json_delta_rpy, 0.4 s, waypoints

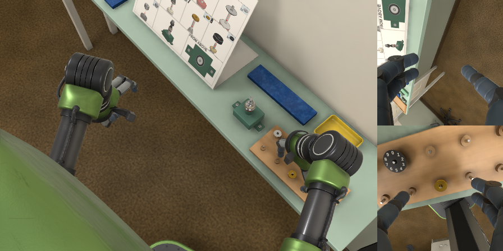R 463 -151 936, -2 -4 -100, -50 -86 4, 87, tips 0 -53 146, 12 51 147, -12 52 147. L 393 298 1046, 57 7 -82, -82 10 -56, 60, tips 0 39 146, 12 -38 146, -12 -38 146. Base. Camera 71 -118 1867, 36 26 -89, 48 -88 -6

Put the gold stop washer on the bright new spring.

{"right": {"position": {"x": 0.1, "y": 0.2, "z": -18.0}, "grip": 0.42, "thumb": {"thumb_x": 0.0, "thumb_y": 18.4, "thumb_z": 0.0}, "index": {"index_x": 0.0, "index_y": -18.5, "index_z": 0.0}, "middle": {"middle_x": 0.0, "middle_y": -17.4, "middle_z": 0.0}}, "left": {"position": {"x": 0.1, "y": 0.0, "z": -0.1}, "rotation": {"roll": 0.0, "pitch": -0.1, "yaw": 0.0}, "grip": 0.48, "thumb": {"thumb_x": 0.0, "thumb_y": 0.5, "thumb_z": 0.0}, "index": {"index_x": 0.0, "index_y": -1.0, "index_z": 0.4}, "middle": {"middle_x": 0.0, "middle_y": -1.0, "middle_z": 0.4}}, "base": {"forward": 0.1, "left": 0.1, "turn_left": 0.0}}
